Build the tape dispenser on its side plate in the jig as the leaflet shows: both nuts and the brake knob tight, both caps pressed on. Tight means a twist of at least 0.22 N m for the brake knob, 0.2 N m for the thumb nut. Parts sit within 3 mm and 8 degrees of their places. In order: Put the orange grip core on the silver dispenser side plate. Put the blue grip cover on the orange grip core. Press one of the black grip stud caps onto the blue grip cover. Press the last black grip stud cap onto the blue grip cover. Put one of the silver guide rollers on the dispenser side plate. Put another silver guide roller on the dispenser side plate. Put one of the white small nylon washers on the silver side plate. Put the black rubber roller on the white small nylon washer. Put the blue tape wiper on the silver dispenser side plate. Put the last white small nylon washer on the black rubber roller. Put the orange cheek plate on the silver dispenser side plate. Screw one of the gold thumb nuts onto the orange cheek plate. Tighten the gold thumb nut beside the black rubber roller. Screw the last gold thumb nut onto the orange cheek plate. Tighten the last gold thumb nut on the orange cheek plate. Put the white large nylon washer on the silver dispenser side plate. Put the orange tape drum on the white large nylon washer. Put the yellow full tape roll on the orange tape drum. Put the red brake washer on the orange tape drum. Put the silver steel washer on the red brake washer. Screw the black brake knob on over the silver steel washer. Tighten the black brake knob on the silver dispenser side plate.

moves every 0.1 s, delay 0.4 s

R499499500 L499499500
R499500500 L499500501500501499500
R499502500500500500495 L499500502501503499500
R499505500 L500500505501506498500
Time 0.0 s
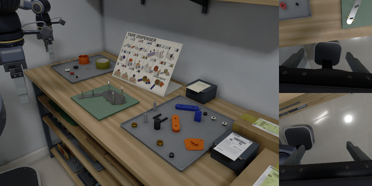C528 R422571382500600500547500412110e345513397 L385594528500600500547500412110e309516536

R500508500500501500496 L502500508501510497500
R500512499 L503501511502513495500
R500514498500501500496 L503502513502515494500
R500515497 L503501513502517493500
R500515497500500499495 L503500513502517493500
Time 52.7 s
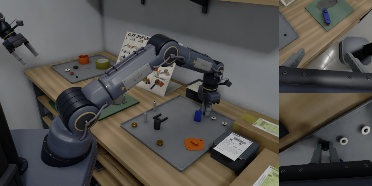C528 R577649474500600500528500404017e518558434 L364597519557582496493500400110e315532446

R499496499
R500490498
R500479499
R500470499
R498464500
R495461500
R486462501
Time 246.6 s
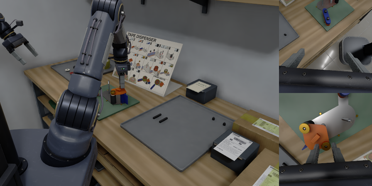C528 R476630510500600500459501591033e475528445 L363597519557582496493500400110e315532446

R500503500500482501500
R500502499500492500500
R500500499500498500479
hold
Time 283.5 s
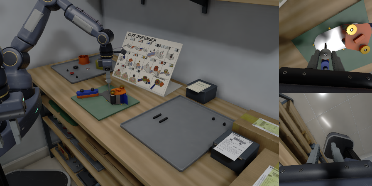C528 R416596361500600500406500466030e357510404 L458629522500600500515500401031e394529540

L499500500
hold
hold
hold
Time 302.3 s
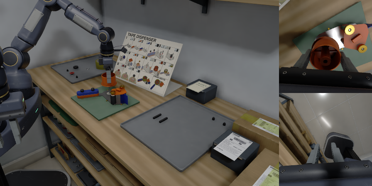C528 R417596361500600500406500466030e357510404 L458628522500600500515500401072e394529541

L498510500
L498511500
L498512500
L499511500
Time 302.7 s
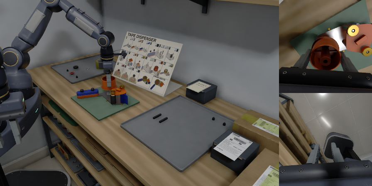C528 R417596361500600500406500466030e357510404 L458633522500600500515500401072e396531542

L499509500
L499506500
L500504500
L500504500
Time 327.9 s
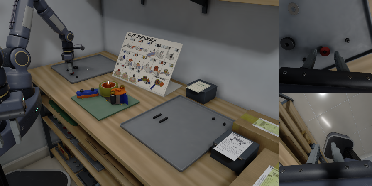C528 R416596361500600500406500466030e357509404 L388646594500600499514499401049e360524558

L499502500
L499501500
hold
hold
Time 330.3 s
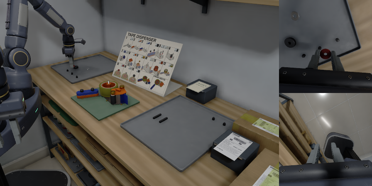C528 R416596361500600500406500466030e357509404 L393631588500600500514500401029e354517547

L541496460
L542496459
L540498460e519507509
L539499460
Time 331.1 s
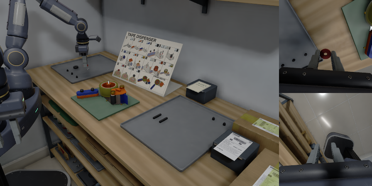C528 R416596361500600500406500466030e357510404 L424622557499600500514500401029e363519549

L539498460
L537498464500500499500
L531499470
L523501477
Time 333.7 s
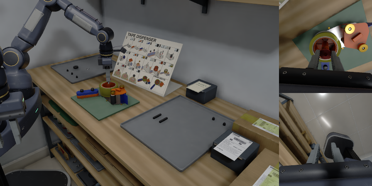C528 R416596361500600500406500466030e357510404 L458627522500600500514500401029e393530544

L499502500
hold
L499501500
L499501500
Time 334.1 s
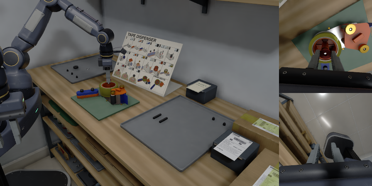C528 R416596361500600500406500466030e357509404 L458628522500600500514500401029e394530544

hold
L499500500
hold
hold
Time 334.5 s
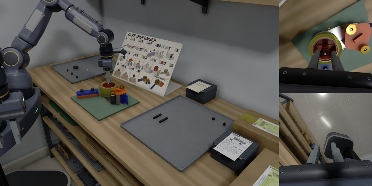C528 R416596361500600500406500466030e357510404 L458629522500600500514500401029e394530544

hold
L499500501
L499501501
L499502501
L499502500
L499503500
L498503500
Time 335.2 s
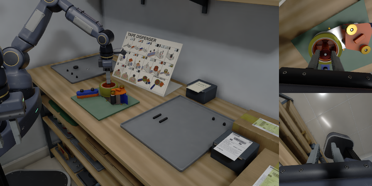C528 R416596361500600500406500466030e357509404 L458629522500600500514500401029e394531544

L498503500
L498503500
L498504500
L498503501
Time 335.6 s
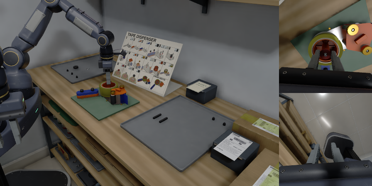C528 R417596361500600500406500466030e357509404 L458631522500600500514500401029e395531544

hold
L498501500
hold
hold
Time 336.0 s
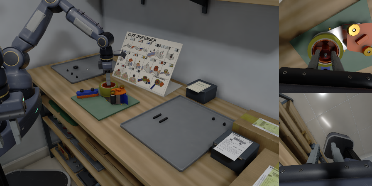C528 R416596361500600500406500466030e357509404 L458632522500600500514500401029e395531544

L498501500500500501514
L498501500500500501511
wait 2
L500498500
L500495500
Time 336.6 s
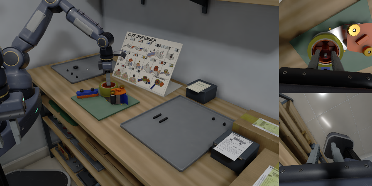C528 R416596361500600500406500466030e357510404 L457632522500600500514500401038e395532544

L500491500
L500487499
L499484499
L498484499
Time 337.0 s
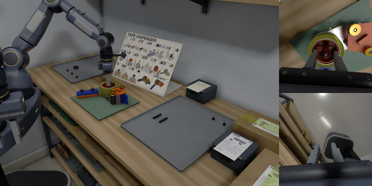C528 R417596361500600500406500466030e357510404 L458632522499600500514500401040e395532544

L499486499
L499490499
L499494500
hold
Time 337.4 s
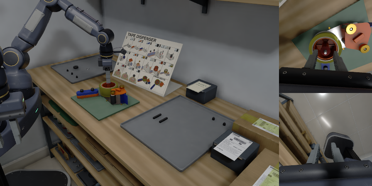C528 R416596361500600500406500466030e357509404 L457626522500600500514500401040e393529544

hold
hold
hold
L497500506
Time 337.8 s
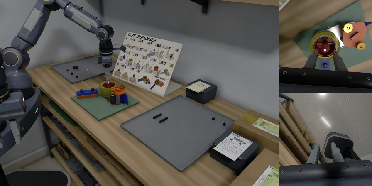C528 R416596361500600500406500466030e357510404 L457624522500600500514500401040e392529543

L493500513
L487499523
L482499532e481496514
L477500541
L474502546
L472505548
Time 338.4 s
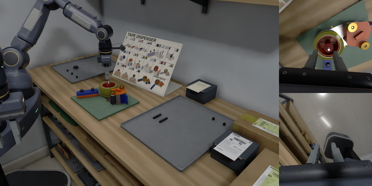C528 R417596361500600500406500466030e357510404 L454624529499600500514500401040e389528545

L472507548
L471506549
L473503549
L474502548
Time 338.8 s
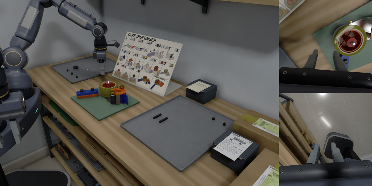C528 R416596361500600500406500466030e357510404 L445625545500600500514500401040e379525551

L474503548
L475504548
L474504550
L474504551
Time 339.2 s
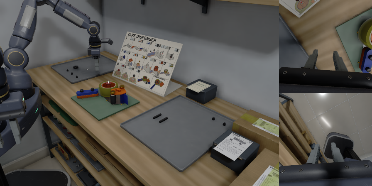C528 R416596361500600500406500466030e357510404 L433627568500600500514500401040e371524554

L475503551
L475504550
L476505546
L479508539
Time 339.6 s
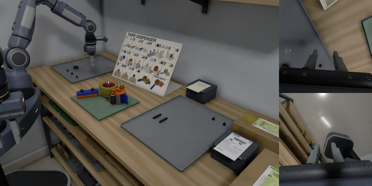C528 R416596361500600500406500466030e357510404 L424629586500600500514500401040e367525558

L482511531
L486516524e498512515
L489519519
L492519514
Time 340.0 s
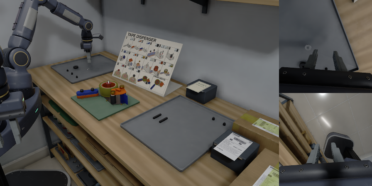C528 R416596361500600500406500466030e357510404 L415631606499600499514499401040e366529563

L494517512
L495514508
L496511505
L497508503
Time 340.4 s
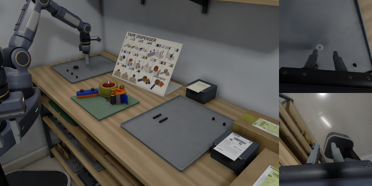C528 R416596361500600500406500466030e357509404 L410640615499600499514500401040e367535569

L498506502
L499505501
L499504500
hold
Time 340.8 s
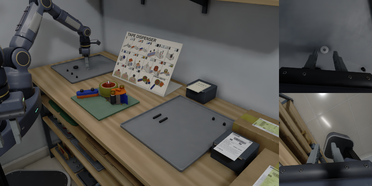C528 R416596361500600500406500466030e357509404 L409644618499600500514500401040e367538572

L498501499
hold
hold
hold
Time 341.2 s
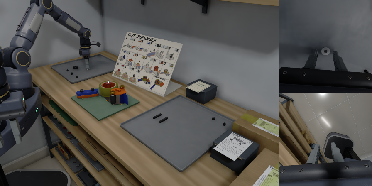C528 R416596361500600500406500466030e357509404 L409646618499600500514500401040e368539573

hold
L500500499500500499503
L500502499
L499502499500500500496
L499503500
L499503500500500500495
L499503499500500500505
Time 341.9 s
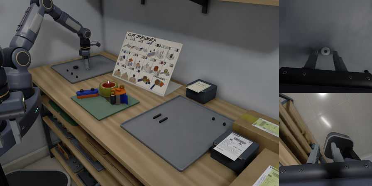C528 R416596361500600500406500466030e357509404 L409647618500600500514500401040e368539573

L499502499
L499501499
L499501500
hold
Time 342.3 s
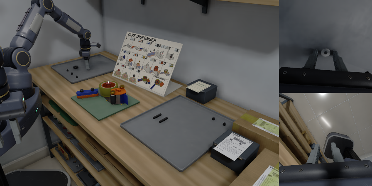C528 R416596361500600500406500466030e357509404 L409649618500600500514500401039e368540574

hold
L498500500
hold
L499500499
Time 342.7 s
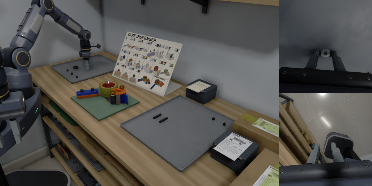C528 R416596361500600500406500466030e357509404 L409650618500600500514500401035e369541574

hold
hold
L499500499500500500485
hold
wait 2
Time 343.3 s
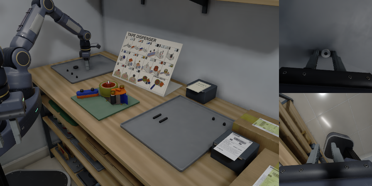C528 R416596361500600500406500466030e357509404 L409650618500600500514500401035e369541574

hold
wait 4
L499500500500500500495
hold
hold
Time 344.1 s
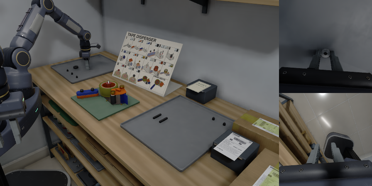C528 R416596361500600500406500466030e357509404 L409650618500600500514500401025e369541574

L499499499
L500499499
L500497499
L500495499
L499493499
L499491498
L500489497
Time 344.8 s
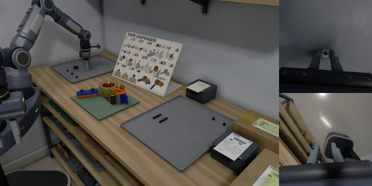C528 R416596361500600500406500466030e357509404 L409649618500600500514500401024e369541574

L501487497
L501486498
L500487498
L500490498
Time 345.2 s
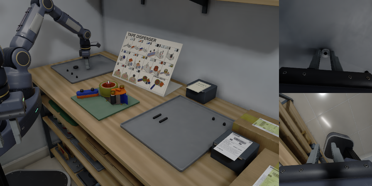C528 R416596361500600500406500466030e357509404 L409647617500600500514500401024e368539573

L500494499
L500496500
hold
hold
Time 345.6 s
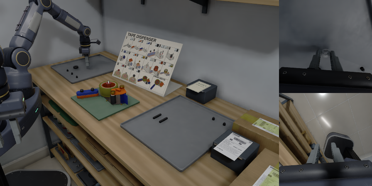C528 R416596361500600500406500466030e357509404 L410642617500600500514500401024e367536571

hold
L500496496
L503492491
L507485485
L509480479
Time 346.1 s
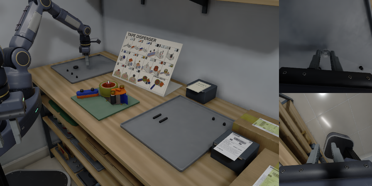C528 R416596361500600500406500466030e357509404 L410641617500600500514500401024e367536571

L511475472
L513472468
L516472465
L518477463
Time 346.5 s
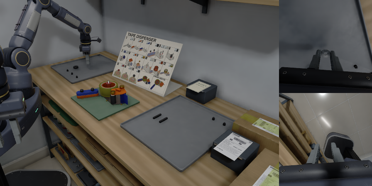C528 R416596361500600500406500466030e357509404 L413636611500600500514500401024e367532567

L519484460
L520490458
L521495455
L522498453
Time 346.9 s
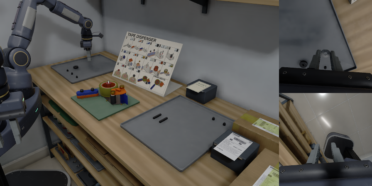C528 R416596361500600500406500466030e357509404 L420624595500600500514500401024e365525559

L523499453
L526498452
L526497454
L524497455e514504498
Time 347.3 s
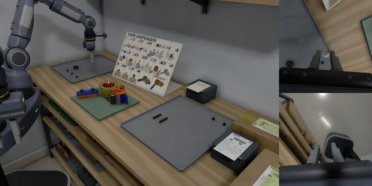C528 R416596361500600500406500466030e357509404 L429623576499600500514500401024e366523555

L523497454
L523497455
L525498453
L525499454
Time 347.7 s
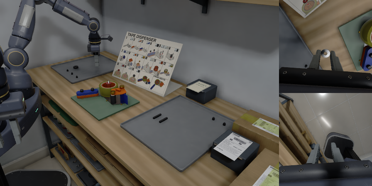C528 R416596361500600500406500466030e357509404 L439622559500600500514500401024e372524553

L523500455
L521499458
L517500465
L513501472
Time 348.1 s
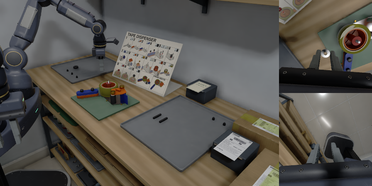C528 R417596361500600500406500466030e357510404 L449622540499600500514500401024e381526550

L507503484
L503504492
L500505498
L498505500
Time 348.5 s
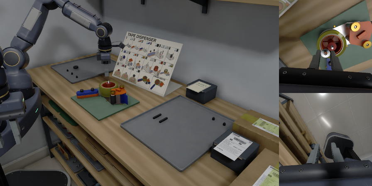C528 R417596361500600500406500466030e357510404 L457622525499600500514500401024e390528545

L498504500
L498503500
L499502500
L499502499
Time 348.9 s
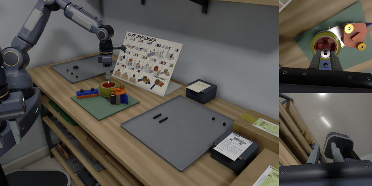C528 R416596361500600500406500466030e357510404 L457624523500600500514500401024e392529544

hold
hold
hold
hold
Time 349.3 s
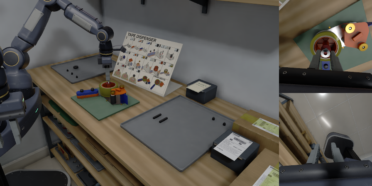C528 R416596361500600500406500466030e357510404 L457626522500600500514500401024e392530544

L500499500
hold
L500500500
L499501500
L499501500
L499501500
hold
L499500500
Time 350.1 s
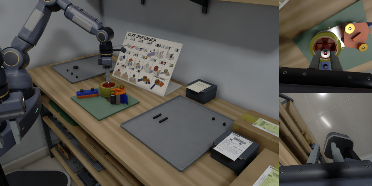C528 R416596361500600500406500466030e357510404 L458626522500600500514500401024e393530544

hold
L499500499
hold
hold
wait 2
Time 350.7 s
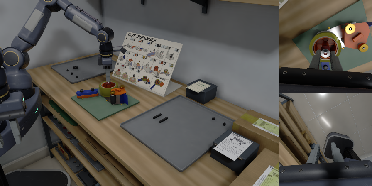C528 R416596361500600500406500466030e357510404 L458627522500600500514500401024e393530544

hold
L499500500
L500501500
hold
L499501501
L498502500
hold
L500501500
L500502500
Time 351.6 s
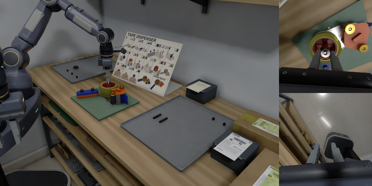C528 R417596361500600500406500466030e357510404 L458627522500600500514500401024e393530544

hold
L499501499
L500500499
hold
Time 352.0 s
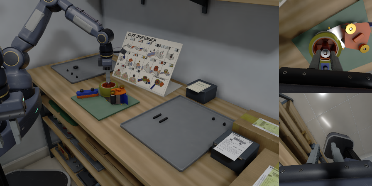C528 R416596361500600500406500466030e357510404 L458628522500600500514500401024e394531544

hold
hold
L499499500
L499500500
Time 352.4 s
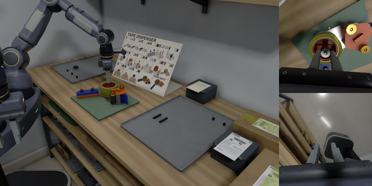C528 R416596361500600500406500466030e357510404 L458629522499600500514500401024e394531544

L499501500
L499502500
hold
L500501500
L500502500
hold
L499501500
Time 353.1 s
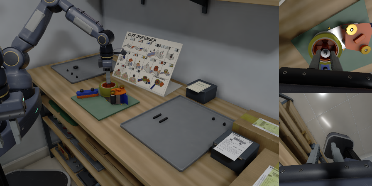C528 R416596361500600500406500466030e357510404 L458629522500600500514500401024e394531544

hold
L499500500
hold
hold
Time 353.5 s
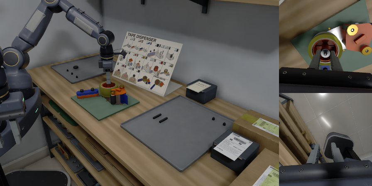C528 R416596361500600500406500466030e357510404 L458630522500600500514500401024e395531544

L499500500500500500514
L499500500500500500511
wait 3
L499499500
L499498500
L499497500
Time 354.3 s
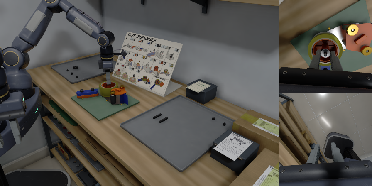C528 R416596361500600500406500466030e357510404 L458630522500600500514500401039e395531544

L500494499
L500491499
L500488500
L499487500
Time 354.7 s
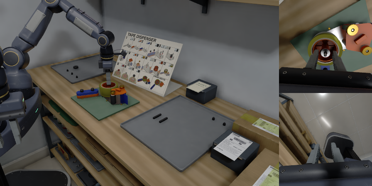C528 R416596361500600500406500466030e357510404 L458630522499600500514500401035e395531544

L499489500
L499492499
L499495500
hold
